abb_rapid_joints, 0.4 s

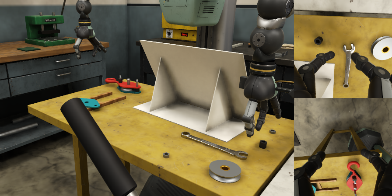R joints 109 55 -121 116 -71 3 -51, 461 -297 1003, 0 0 -100, -94 -33 0, 72, tips 0 -46 145, 23 103 129, 0 44 147, -23 102 129. L joints 110 105 -120 93 -80 -6 -83, 285 654 946, 0 0 -100, 95 32 0, 33, tips 0 26 145, 23 -102 129, 0 -25 147, -23 -103 129. Torso joints 831. Base. Camera 864 1139 1263, -44 -84 -32, -89 46 0
T_ROB_R: MoveAbsJ [108.7,54.8,-121.0,115.8,-71.4,2.8,-50.7], vmax, fine, tool0;
T_ROB_R: g_MoveTo 72.0;
T_ROB_R: Set_thumb [0.0,-45.8,145.0];
T_ROB_R: Set_index [23.0,102.7,129.2];
T_ROB_R: Set_middle [0.0,43.9,146.6];
T_ROB_R: Set_ring [-23.0,102.3,129.4];
T_ROB_L: MoveAbsJ [110.5,105.1,-120.0,92.5,-79.9,-5.8,-82.8], vmax, fine, tool0;
T_ROB_L: g_MoveTo 32.7;
T_ROB_L: Set_thumb [0.0,25.7,145.2];
T_ROB_L: Set_index [23.0,-102.5,129.1];
T_ROB_L: Set_middle [0.0,-24.7,146.6];
T_ROB_L: Set_ring [-23.0,-103.1,128.6];
Set_torso [831.5];
Set_base [0.0,0.0,0.0];

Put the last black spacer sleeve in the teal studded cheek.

T_ROB_R: MoveAbsJ [109.1,54.8,-120.8,116.0,-71.8,3.1,-50.6], vmax, fine, tool0;
T_ROB_R: Set_thumb [0.0,-45.9,144.9];
T_ROB_R: Set_index [23.0,102.3,129.3];
T_ROB_R: Set_ring [-23.0,102.6,129.6];
T_ROB_L: MoveAbsJ [93.4,112.4,-108.5,102.5,-75.1,-4.6,-81.4], vmax, fine, tool0;
T_ROB_L: g_MoveTo 33.0;
T_ROB_L: Set_thumb [0.0,25.6,145.2];
T_ROB_L: Set_index [23.0,-102.4,129.2];
T_ROB_L: Set_middle [0.0,-24.6,146.7];
T_ROB_L: Set_ring [-23.0,-103.6,128.9];
Set_torso [827.4];
Set_base [0.1,0.0,0.0];
